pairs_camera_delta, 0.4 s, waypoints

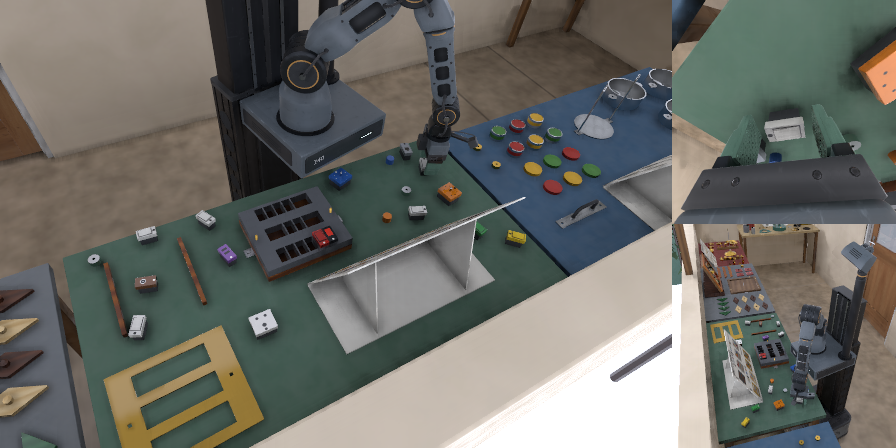R 271 -180 1298, -6 62 78, 3 78 -62, 64. Base. Camera 919, 6 -62 -78

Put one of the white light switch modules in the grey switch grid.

position x=-1 y=+0 z=+0 grip=-28 | base forward=+0 left=+0 turn_left=+0.0
